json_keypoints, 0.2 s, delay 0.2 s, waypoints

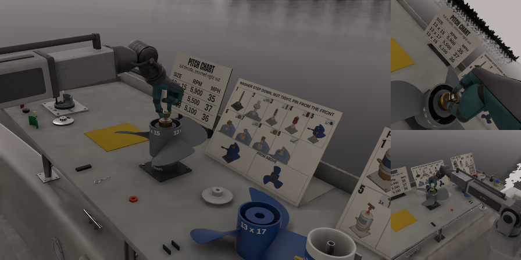R 748 -195 1026, 0 0 -100, 99 -13 0, 4, tips 16 30 122, 19 66 123, 7 32 71, -8 28 65, -17 31 57. Base. Camera -207 -883 1470, 79 48 -39, 53 -85 4
{"arm": {"points": [747.9, -194.2, 1145.6, 735.6, -193.1, 1025.6, 759.7, -196.2, 1025.6], "thumb": [15.6, 29.7, 121.7], "index": [18.5, 65.9, 123.0], "middle": [6.8, 32.0, 71.1], "ring": [-7.7, 28.2, 65.1], "little": [-16.8, 31.2, 56.8]}, "base": [0.0, 0.0, 0.000]}

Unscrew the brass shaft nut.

{"arm": {"points": [747.8, -194.1, 1145.6, 738.0, -191.7, 1025.6, 757.7, -195.2, 1025.6], "thumb": [15.5, 28.6, 121.7], "index": [18.4, 66.8, 122.9], "middle": [6.8, 32.7, 70.9], "ring": [-7.8, 28.1, 64.4], "little": [-16.3, 31.3, 57.4]}, "base": [0.2, 0.5, 0.000]}
